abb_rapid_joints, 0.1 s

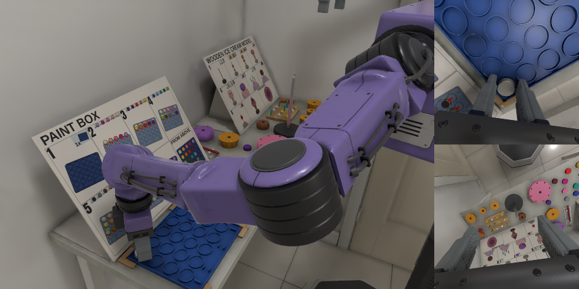R joints 170 40 42 112 -2 -107 80, 381 -187 1215, 0 0 -100, 0 100 0, 94. L joints 138 102 22 98 53 85 -141, 375 538 804, 0 0 -100, -86 50 0, 33. Torso joints 765. Base. Camera -70 778 1335, 60 -63 -50, -73 -69 0
T_ROB_R: MoveAbsJ [169.6,39.5,41.8,112.3,-1.7,-107.3,79.9], vmax, fine, tool0;
T_ROB_R: g_MoveTo 94.0;
T_ROB_L: MoveAbsJ [138.1,101.8,22.1,98.4,53.4,84.5,-140.6], vmax, fine, tool0;
T_ROB_L: g_MoveTo 32.6;
Set_torso [764.9];
Set_base [0.0,0.0,0.0];

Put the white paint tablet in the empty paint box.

T_ROB_L: MoveAbsJ [137.5,102.2,23.5,98.8,52.9,85.7,-141.1], vmax, fine, tool0;
T_ROB_L: g_MoveTo 28.6;
Set_base [0.1,0.0,0.0];
